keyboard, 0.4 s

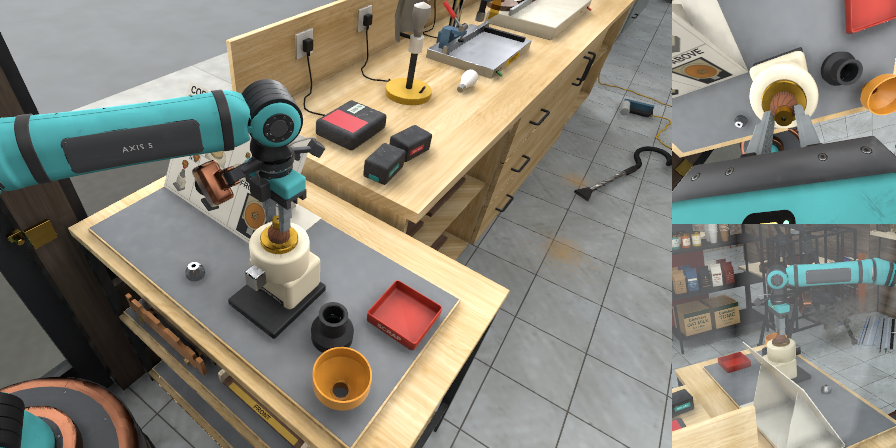R -86 566 605, 0 100 0, 73 0 -68, 30. Camera 807, 3 69 73, 100 -4 0

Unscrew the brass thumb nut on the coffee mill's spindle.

> q1
